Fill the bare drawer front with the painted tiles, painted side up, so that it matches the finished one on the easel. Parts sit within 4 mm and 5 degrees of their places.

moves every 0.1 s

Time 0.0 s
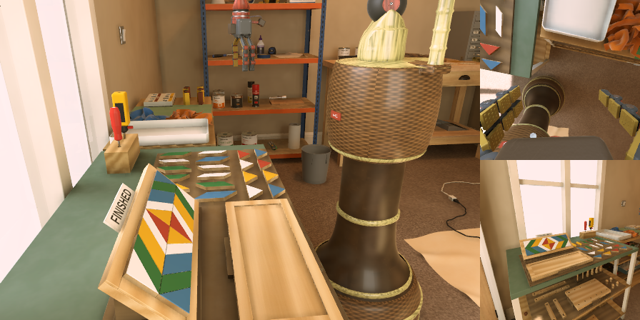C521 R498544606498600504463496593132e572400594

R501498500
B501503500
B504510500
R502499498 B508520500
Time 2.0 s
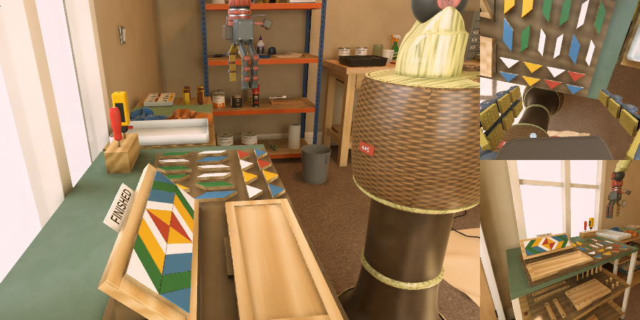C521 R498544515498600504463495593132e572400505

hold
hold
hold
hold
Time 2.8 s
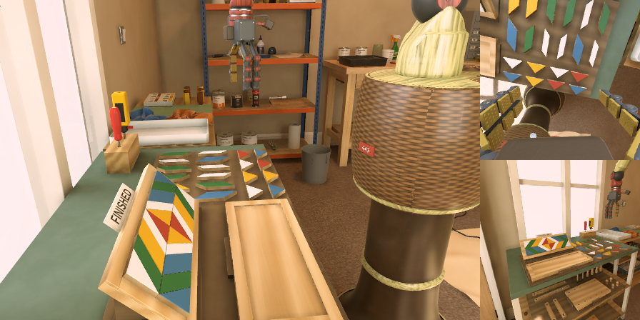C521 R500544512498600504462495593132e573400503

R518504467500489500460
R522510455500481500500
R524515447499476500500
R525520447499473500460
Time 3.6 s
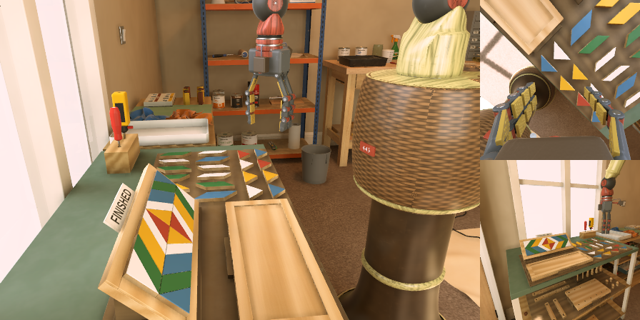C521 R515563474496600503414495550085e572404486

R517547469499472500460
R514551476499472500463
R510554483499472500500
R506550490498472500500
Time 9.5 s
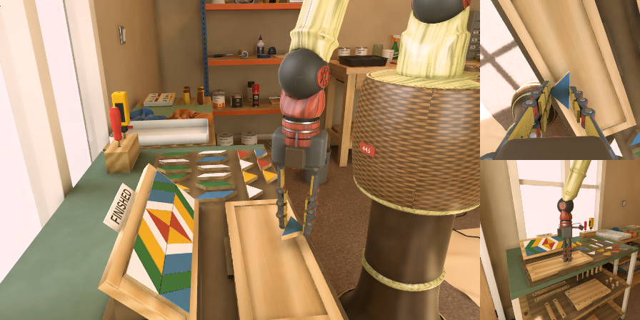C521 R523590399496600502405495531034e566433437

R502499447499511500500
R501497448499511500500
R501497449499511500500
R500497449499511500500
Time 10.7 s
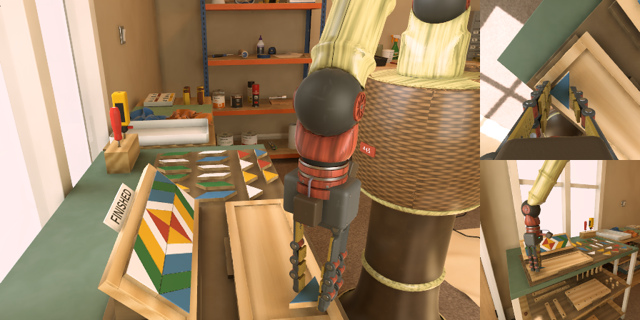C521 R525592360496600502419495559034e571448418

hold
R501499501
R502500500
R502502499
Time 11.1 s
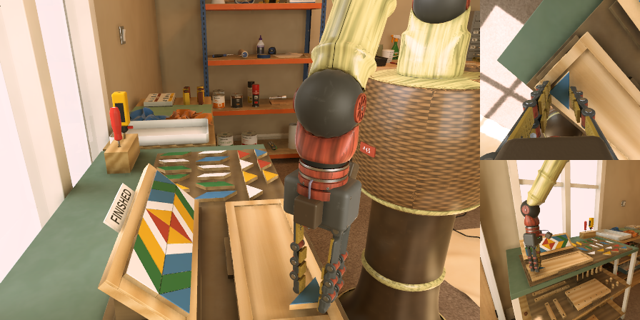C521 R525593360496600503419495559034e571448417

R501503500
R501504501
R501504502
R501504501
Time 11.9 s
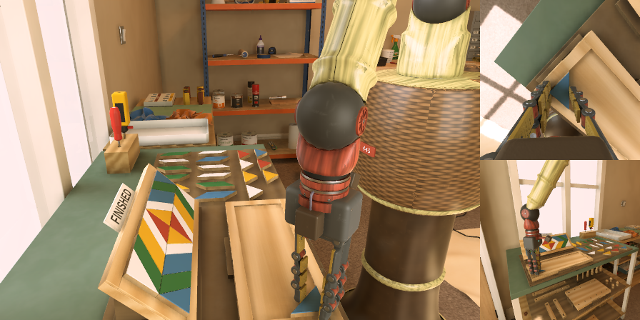C521 R526596359496600503419495559034e571451416

R503498499
hold
hold
R501498501500500500500
hold
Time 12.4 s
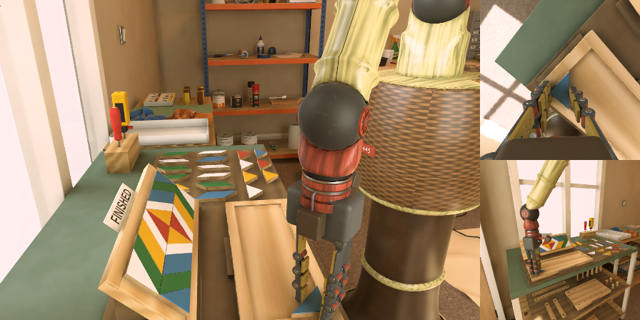C521 R526596359496600503419495559034e571451416

hold
hold
R501498502
hold
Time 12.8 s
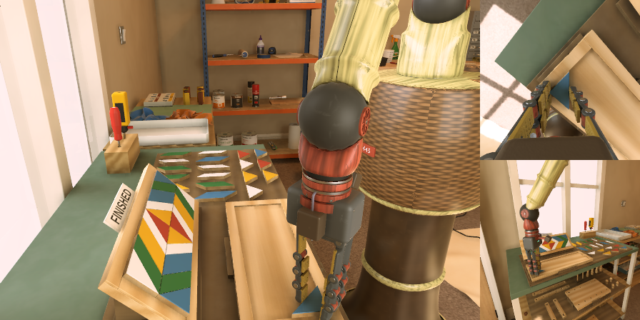C521 R526596359496600503419495559034e571451416

hold
hold
R500498501500500500515
R500498501500500500506
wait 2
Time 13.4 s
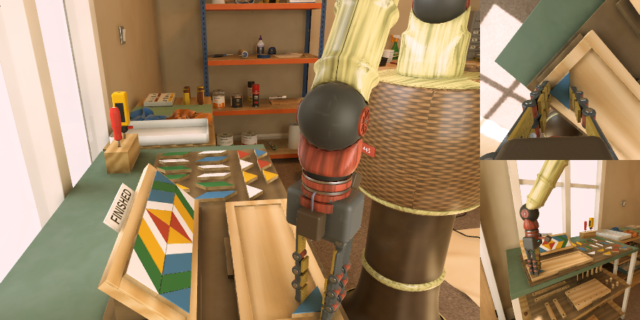C521 R526596359496600504419495559038e571451416

hold
hold
R501497502
R501493503
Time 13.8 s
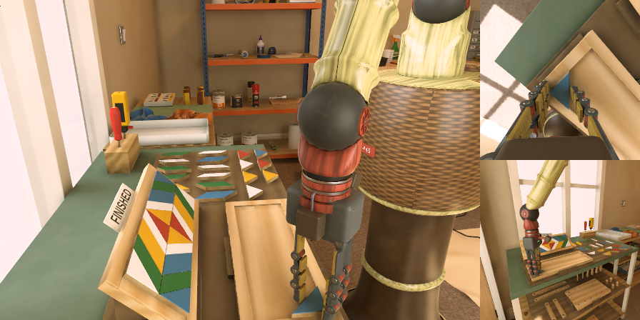C521 R526596359496600504419495559041e571451416

R501488507499499500500
R498484518499498500500
R496484532499496500503
R493489546500492499500
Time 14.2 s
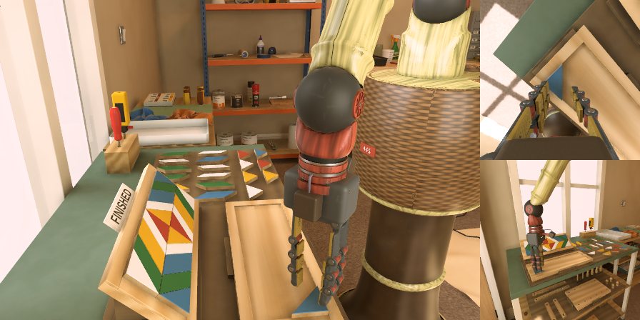C521 R525591365496600502418495557041e571445420

R492495553500490499500
R491498555500489500500
R491497554500489500500
R491498555501489500500
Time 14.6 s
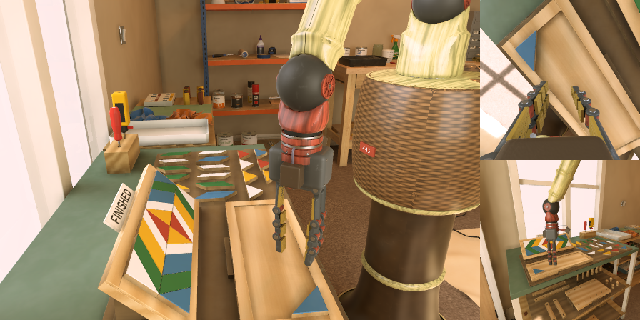C521 R521590386496600501410496544044e567437431

R490499556501489500500
R490500557501489500500
R491499557501489500500
R491499556501489501500
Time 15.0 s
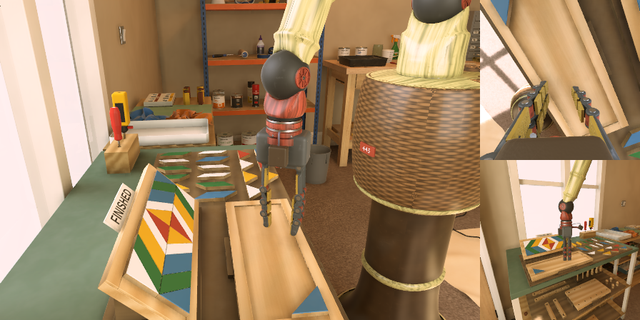C521 R517591407496600501405496529044e562433442

R491499556501489501500
R490498555501489500500
R489497554500489500500
R489497555500489500500
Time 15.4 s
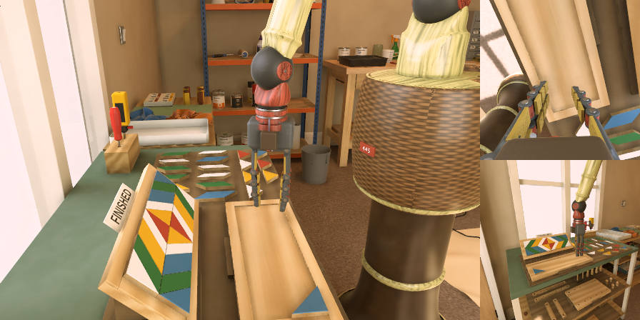C521 R512591428496600500401496514044e557430455

R490497556501490500500
R490499557501490500500
R490501554501489501500
R492506547501489501500
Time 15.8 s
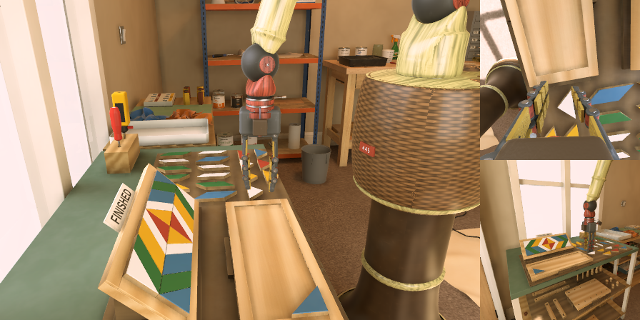C521 R508591450496600499400496499044e553428468

R494508536501490500500
R496510522501492500500
R498508511501495500500
R500505504
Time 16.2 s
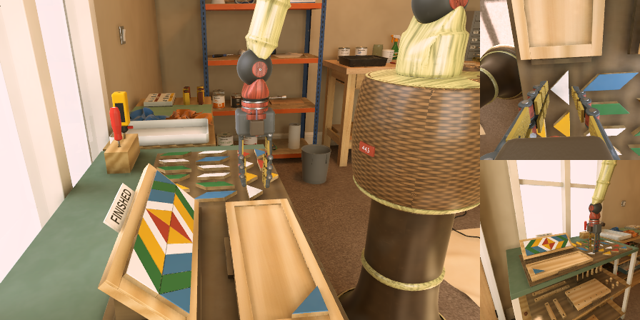C521 R506595460496600499401496488044e549431474

hold
hold
R501498501
hold
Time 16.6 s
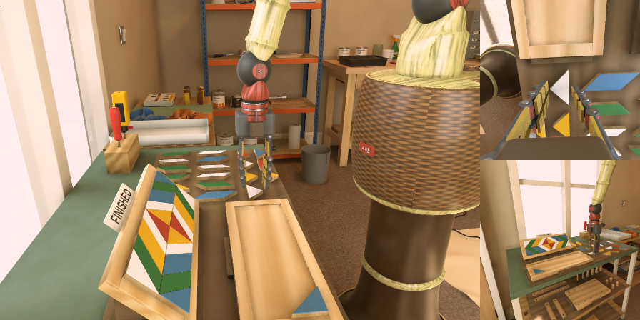C521 R506595460496600499401496487044e549431474

hold
R501504501
R501509501
R501511501
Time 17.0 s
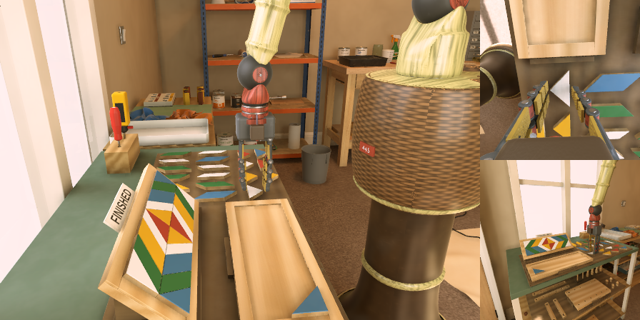C521 R506598460496600500401496487044e548433473

R500508501
R501505501
R501502501
R501500501
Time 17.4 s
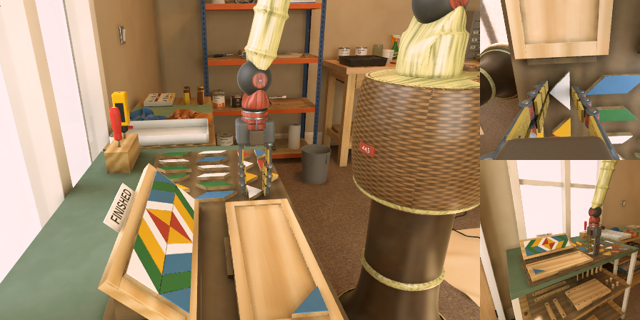C521 R506600460496600499401496487044e546435473

hold
R501499501500500501484
hold
hold
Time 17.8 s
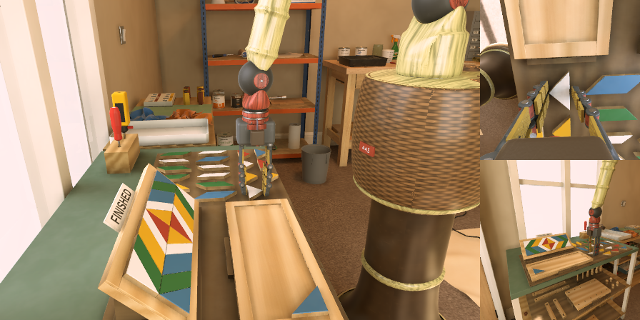C521 R506600460495600500401495487043e546435473

hold
hold
hold
hold
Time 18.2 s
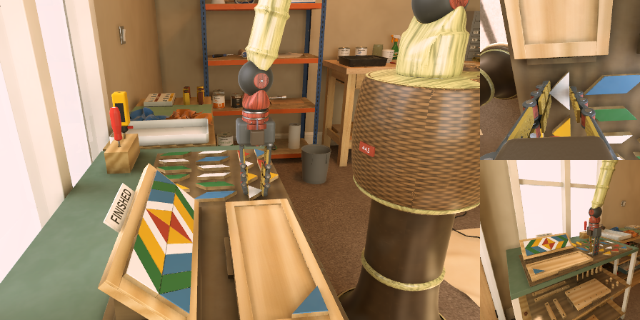C521 R506600460495600500401495487034e546435473

hold
R501498501500500500504
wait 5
R501493500
R501487497499501500500
R500478489499506500500
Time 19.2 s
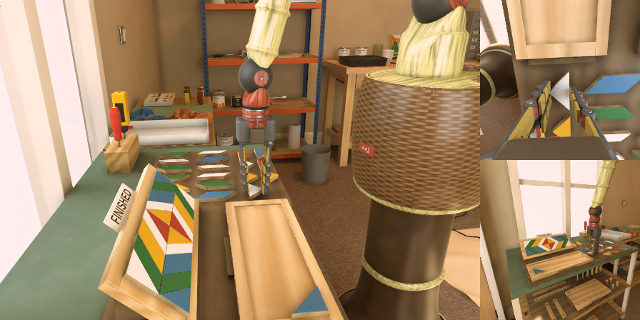C521 R506598460495600499401495488034e548434473

R500473479500514499500
R501475464500523499500
R502483452500530500500
R502492446500533500500
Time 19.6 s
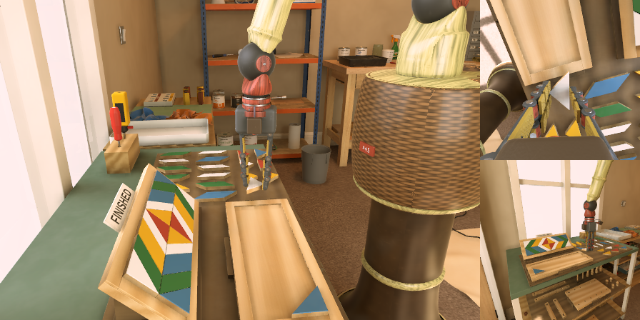C521 R506590448495600501401495516034e553428466

R501498445499534500500
R500501444499534500500
R500500443499534500500
R501498444499534500500
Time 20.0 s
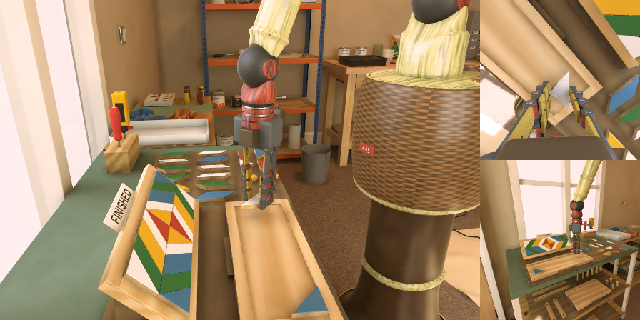C521 R506590427496600504420495560034e556432453

R501497445498534500500
R501497445498534500500
R501498445499534500500
R501498445499534500500
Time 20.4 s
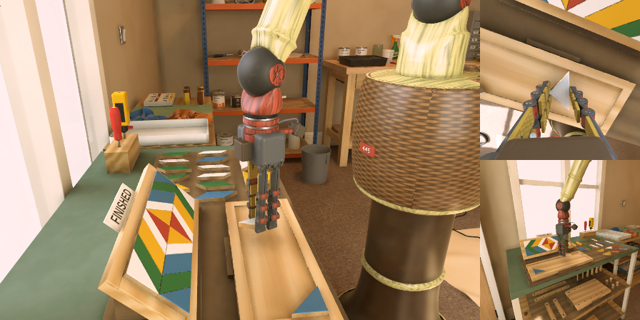C521 R508589405498600505456495590034e558436441

R501498446499535500500
R499497444499535500500
R499498444499534500500
R500498444499534500500
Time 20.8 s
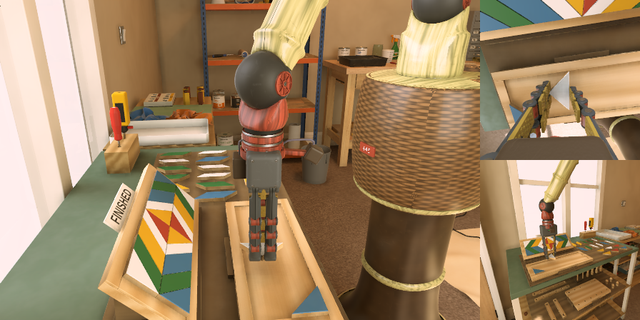C521 R510589383500600506503494600034e560444430

R501498447499534501500
R500499453499534501500
R500503462499532501500
R500506475499525500500
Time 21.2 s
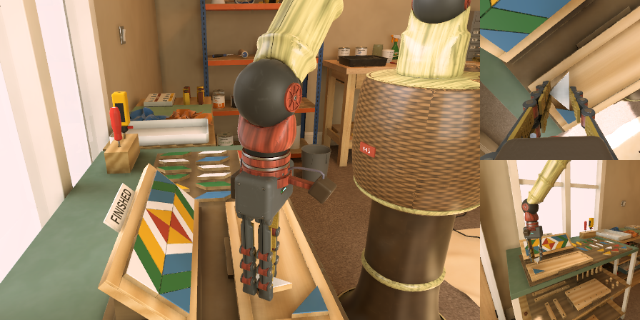C521 R512590363502600505547494588034e562453420

R500506487499517500500
R501503496
R501499500499503501500
hold
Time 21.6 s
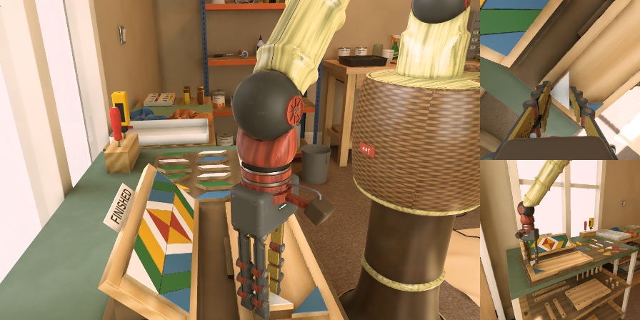C521 R512592359503600504560495580034e562457418

hold
hold
R500500501
R500501502
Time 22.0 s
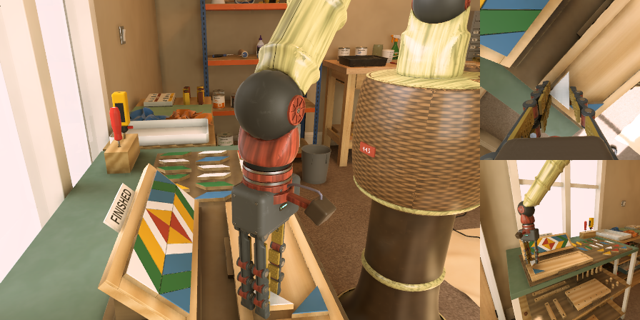C521 R512592359502600504561495579034e562457418

R500503504
R500504503
R501504502
R501504501
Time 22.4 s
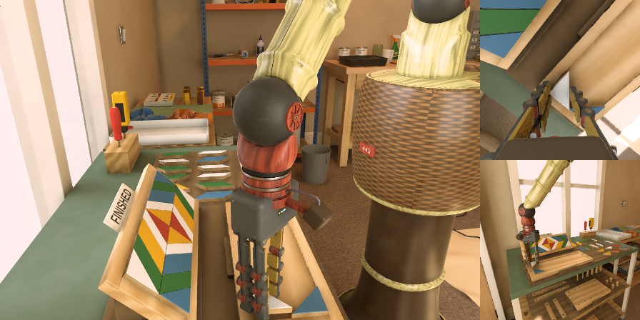C521 R512595360503600504561495579034e562458418

R501504501
R501504501
R501502501
R500499500
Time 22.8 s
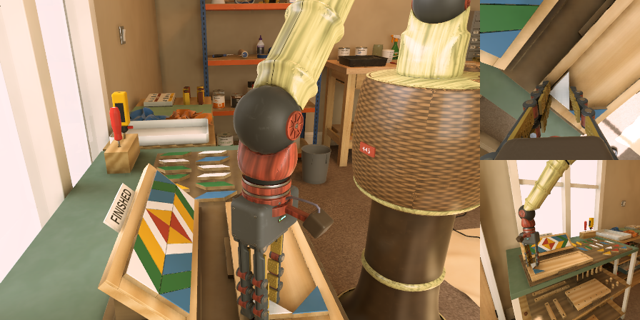C521 R512597359502600504561495579034e561460418

R499498499
R499498498
hold
hold
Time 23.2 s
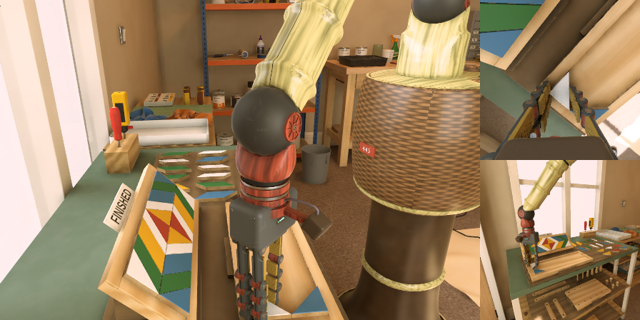C521 R512597359503600504560495579034e561461417

R500498500499500500514
R500498500499500500506
hold
hold
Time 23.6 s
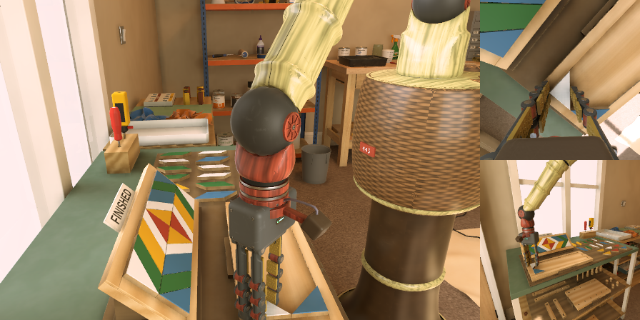C521 R511597358503600504560495580041e561461417

hold
hold
R501495503
R501491504
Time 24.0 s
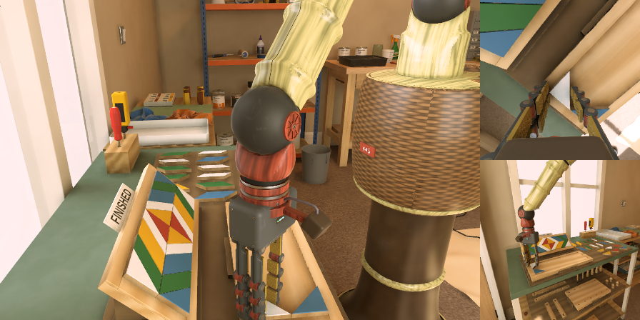C521 R511596359503600504560495580040e561461417

R500486511500499500500
R497484524500497500500
R494485538500495500496
R492491549500493500500
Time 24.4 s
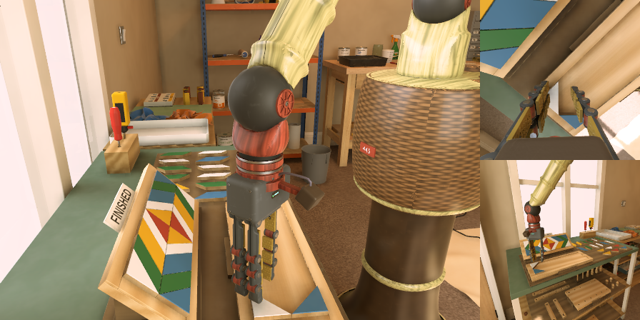C521 R509591369502600504556496582040e560453422

R492496554500491500500
R493499558501490500506
R494499559501490500500
R493498559501490500500
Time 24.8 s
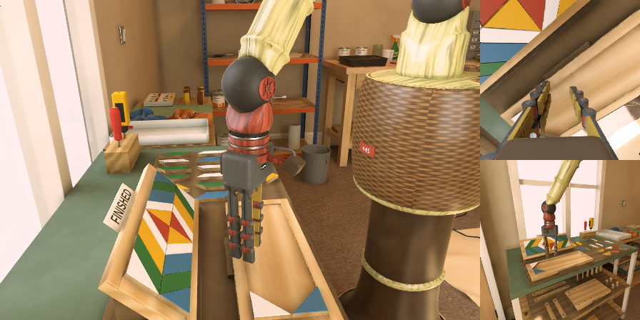C521 R506591392502600504545496589036e557445433

R493498559501490500500
R492499558501490500500
R491499557500490500500
R490497556500489500500
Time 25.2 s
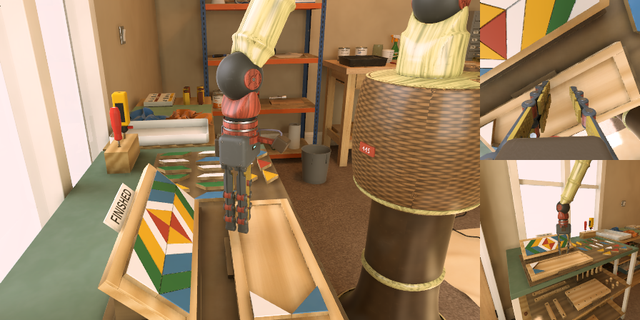C521 R501592415501600503531496595036e553439445

R490495556501489500500
R490495557501490500500
R491497559501490500500
R489497559501490500500
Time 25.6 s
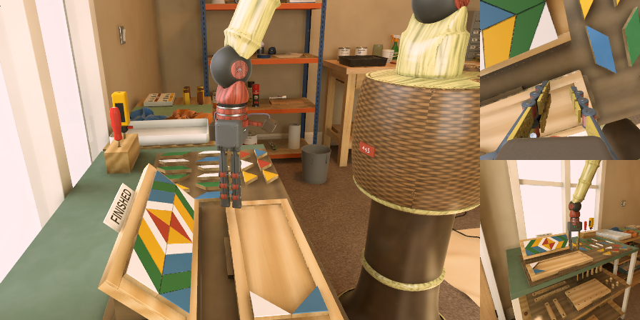C521 R496591438501600504517496598036e549435458

R488499558501490500500
R487500556501490500500
R486501556501490500500
R483500555501490501500
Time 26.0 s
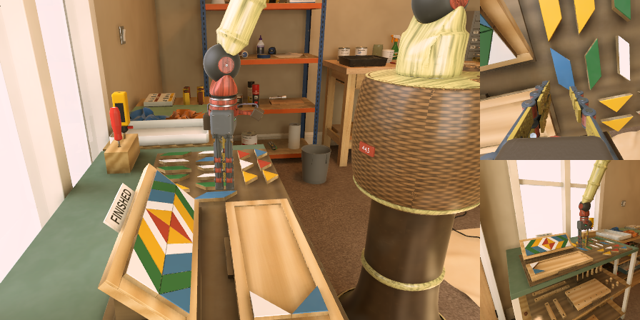C521 R490591460500600504503496600036e545435471

R482502551501490501500
R482506542501490500500
R485509529501491500500
R490510516500494500500
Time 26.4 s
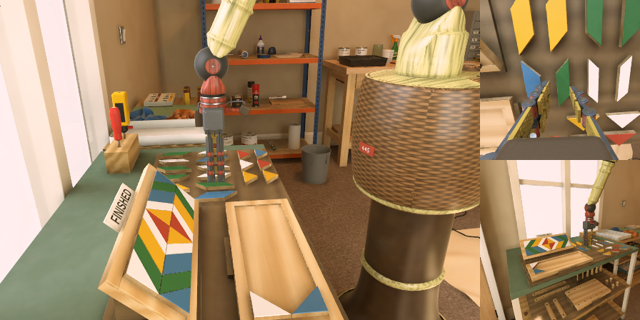C521 R482594475500600504490496599036e540438481

R496507506500496501500
hold
R501499500
hold
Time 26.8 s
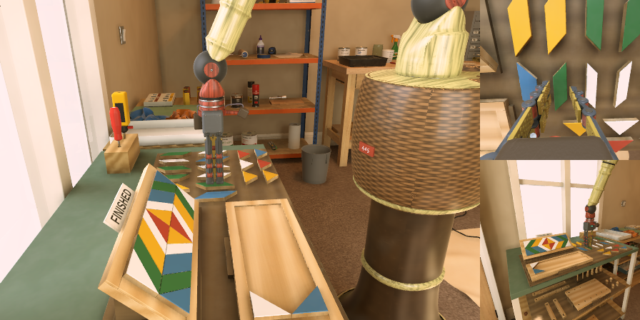C521 R481596476499600504487496599036e539439482

hold
R500503500
R501507500
R501508501
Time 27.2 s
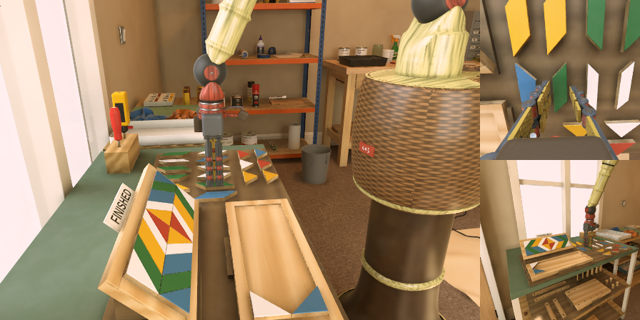C521 R481598476499600504488496599036e538441482

R501506501
R501503501
R501502501
hold
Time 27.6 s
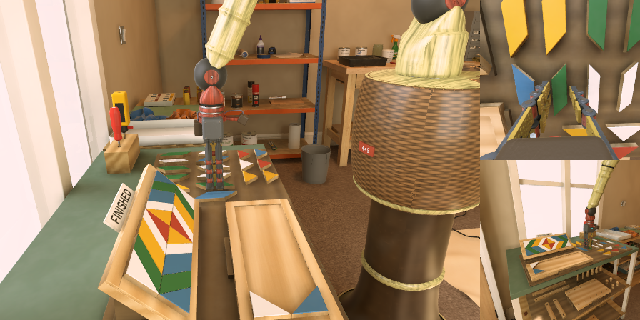C521 R481600476499600504488496599036e537443482

R501499500
hold
R501499500500500500483
hold
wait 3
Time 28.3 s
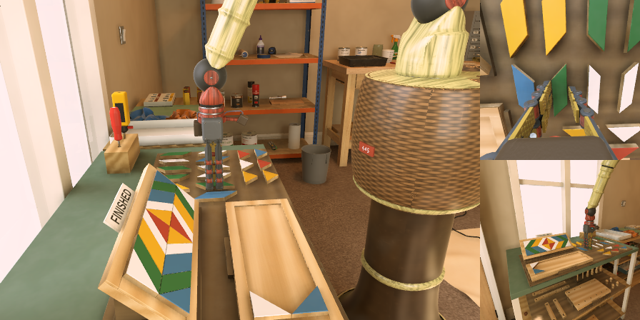C521 R481600476499600504488496599028e537443482

hold
hold
hold
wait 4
R502498500
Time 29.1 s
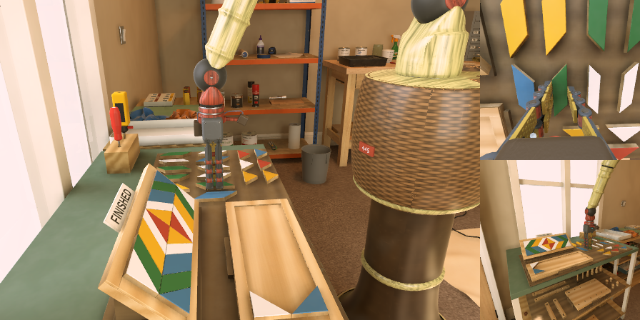C521 R481600476499600504488496599027e537443482

hold
hold
hold
R501492500
R503485498
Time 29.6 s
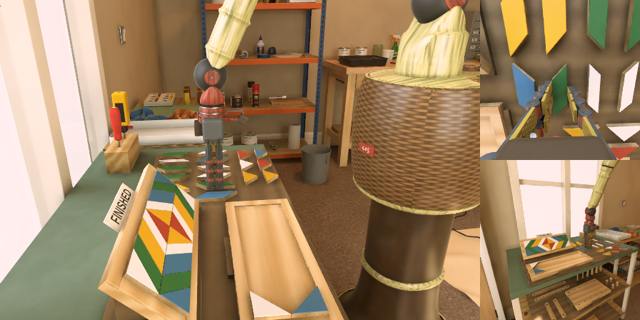C521 R481600476499600504488496599027e537442482

R508475490500502500500
R514472479501505500500
R520477464501508500500
R523487452500510499500
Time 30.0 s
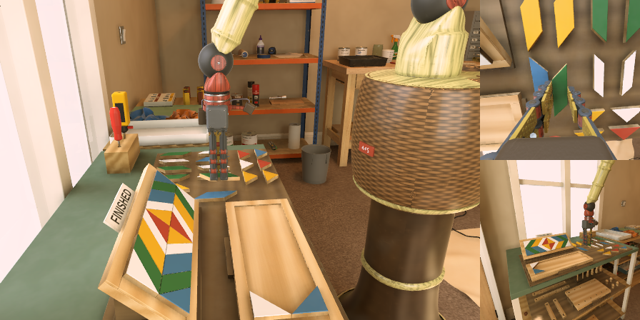C521 R486590469499600505494495600027e543434477

R523495445500511499500
R519496443499511500500
R518498442499511500500
R518499442499511500500
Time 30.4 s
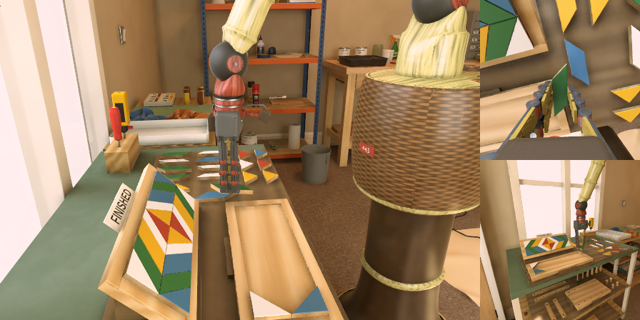C521 R495589446500600506509494599027e548433464

R517498444499511499500
R516496446499511500500
R514497447498512500500
R513499447499512500500
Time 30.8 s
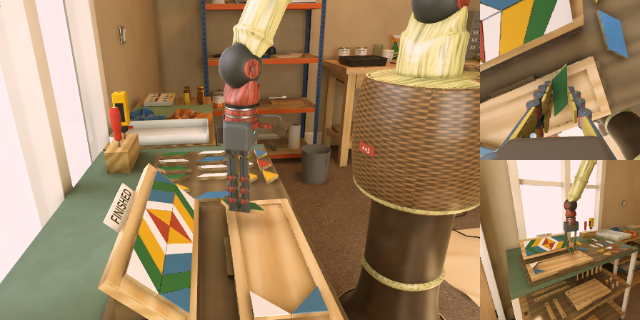C521 R502589423501600506525495597027e553435451

R512500445499511500500
R511500442499511500500
R512501442499511500500
R511500442499511500500
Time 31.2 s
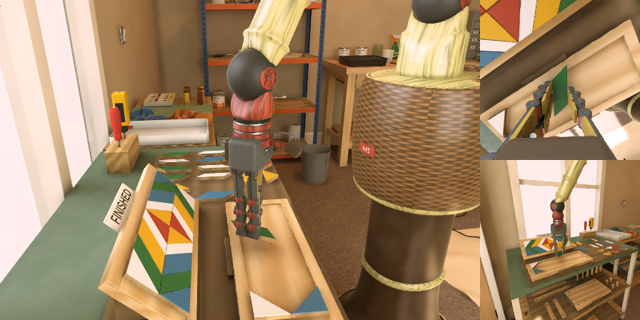C521 R508590400502600506540494592027e557440438

R511499442499511500500
R510498443498511500500
R508498449498511500500
R507499458499511500500
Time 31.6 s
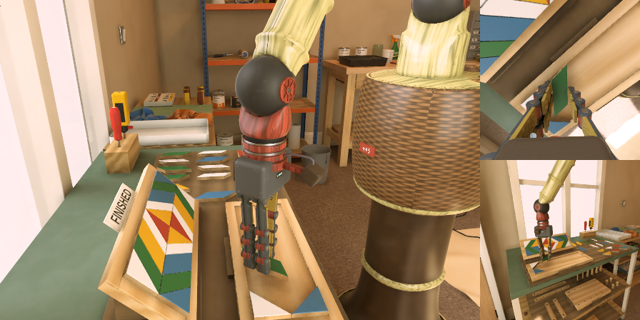C521 R512590377502600505553495584027e561447427

R505502472499509500500
R503503484499506500500
R502502495
R501499499
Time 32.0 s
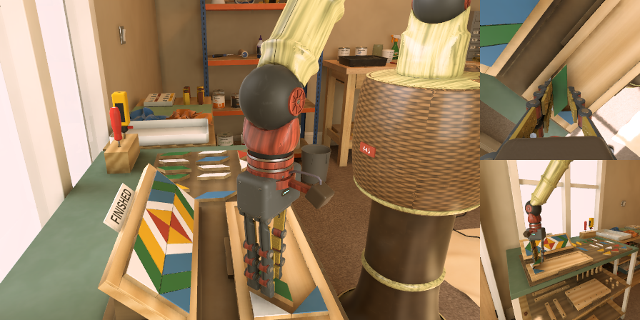C521 R514592368503600504561495579027e562451422

hold
hold
hold
hold
R500498502
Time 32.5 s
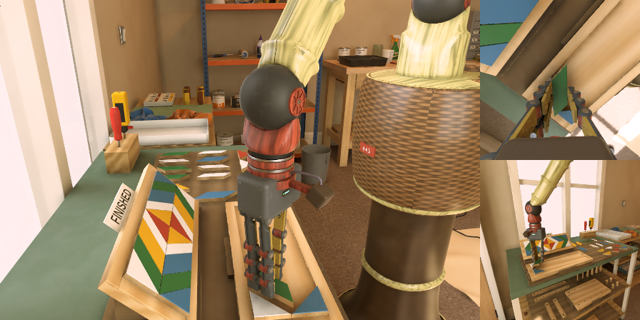C521 R514592368503600504561495579027e562451422

hold
hold
R501498502
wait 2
R500499501
